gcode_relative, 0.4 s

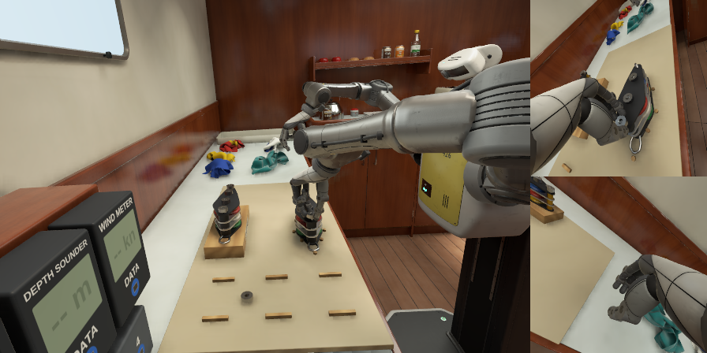R 501 -424 975, 0 0 -100, 100 0 0, 35, tips 14 25 134, 26 76 135, 7 76 135, -11 44 71. L 501 98 921, 1 0 -100, -61 79 0, 17, tips 16 -32 134, 25 -65 135, 6 -65 135, -11 -47 60. Base. Camera 593 818 1269, 3 -95 -32, -100 -1 -6

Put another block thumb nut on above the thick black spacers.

T1 G91 G1 X-0.3 Y-0.3 Z0.0 A0.0 B0.0 C0.0 S34.8
T2 G91 G1 X-0.8 Y-0.5 Z2.0 A0.0 B0.0 C0.0 S16.0
T2 M100 (thumb) -0.1 16.5 5.2
T2 M100 (index) 1.5 -7.8 2.2
T2 M100 (middle) 0.2 -7.8 2.7
